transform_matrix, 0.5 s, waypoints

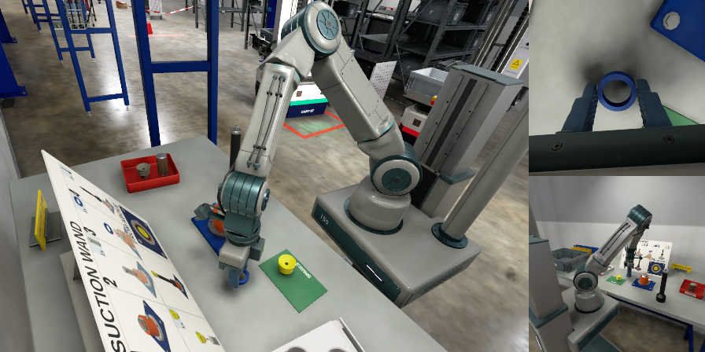R 488 17 24, 0 1 -100, -72 -70 -1, 41. Base. Camera 674 352 569, -44 -68 -59, -87 47 11
matrix: 0.698 -0.716 -0.002 0.488 -0.716 -0.698 0.010 0.017 -0.009 -0.005 -1.000 0.024; gripper: 0.041
base: 0.000 0.000 0.000

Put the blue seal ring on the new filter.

matrix: 0.698 -0.716 0.001 0.477 -0.716 -0.698 0.008 -0.042 -0.005 -0.006 -1.000 0.115; gripper: 0.040
